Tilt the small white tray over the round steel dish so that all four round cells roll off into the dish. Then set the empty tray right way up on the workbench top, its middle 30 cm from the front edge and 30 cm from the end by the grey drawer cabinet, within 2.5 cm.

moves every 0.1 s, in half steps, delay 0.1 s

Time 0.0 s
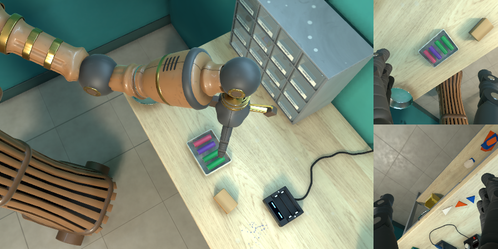C567 R491678210500600500526500597126t500425645i523574647m500574647r477574647e412649231 L521678324500600500474500403126t500576645i523426647m500426647r477426647e443649345

hold
Li500498499r500498499
Li500490495r500490495
Li500486493r500486493
Li500480489r500480489
Li500485491r500485491
Li500487491r500487491
Li500491493r500491493
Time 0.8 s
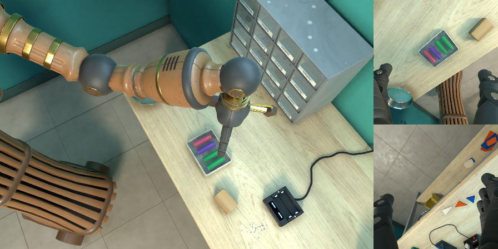C567 R491678210500600500526500597126t500425645i523574647m500574647r477574647e412649231 L521678325500600500474500403126t500576645i523405635m500426647r477405635e443649345

hold
Lt500499500m500501500
L496502502498504496500t500495500m500505500
L491508504495510494500m500505500
L486518507493518490500t500495500m500505500
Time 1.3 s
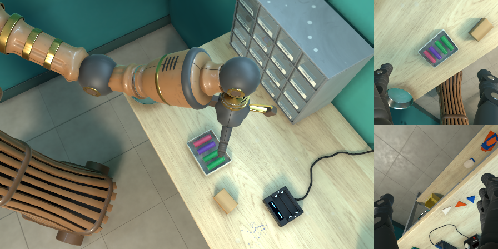C567 R491678210500600500526500597126t500425645i523574647m500574647r477574647e412649231 L521678325502600499472499404126t500573645i523398630m500429647r477398630e441652346

L483524511491524487500t500496500m500504500
L481528512488526486500t500496500m500503500
R498498501 L481530512488528486500t500492502i500501501m500514503r500501501
L481536512488528486500t500499500i500500499m500501500r500500499
L480538510487528484500t500493502i500501501m500513502r500501501
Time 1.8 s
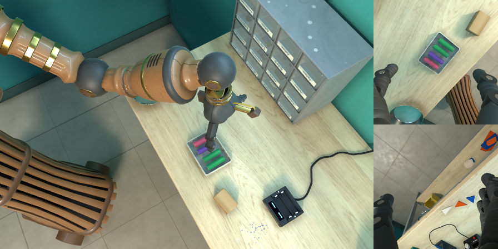C567 R491678210500600500526500597126t500425645i523574647m500574647r477574647e412649231 L517686327513598487450496414109t500566646i523398630m500439648r477398630e432665354

L479538511487528484500t500484502i500503503m500524501r500503503
R498498501 L479542513487528484500t500502499i500497497m500495499r500497497
R501498502 L482548513486528485500i500497497r500497497
R503500501 L484552513486528485500m500482497
L484552513487528484500
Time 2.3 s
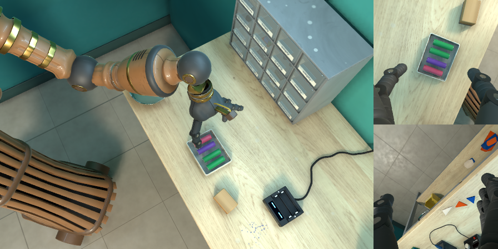C567 R490678210500600500526500597126t500425645i523574647m500574647r477574647e412649231 L511698329522593471427496431107t500564646i523398630m500440648r477398630e420676367

L481550512488526486500
L482544509489522487500
L487536504492518488500
L492522502495510494500
L496510502
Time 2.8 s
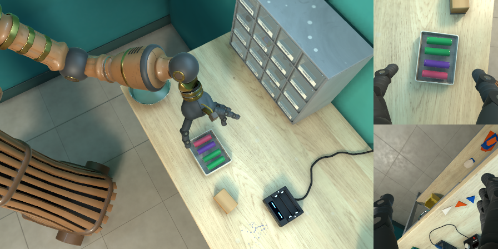C567 R490678210500600500526500597126t500425645i523574647m500574647r477574647e412649231 L507710331526587458414500448114t500567645i523397629m500435647r477397629e411681375

hold
L500500500500500500500
hold
L503506492
L508522480
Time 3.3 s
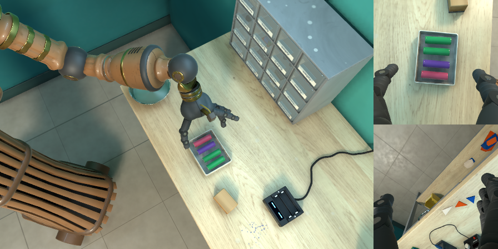C567 R490678210500600500526500597126t500425645i523574647m500574647r477574647e412649231 L508711331526587457414500449114t500567645i523397629m500435647r477397629e411681375

L513540473500502500500
L516552470
L512556476
L504554487
L500542496
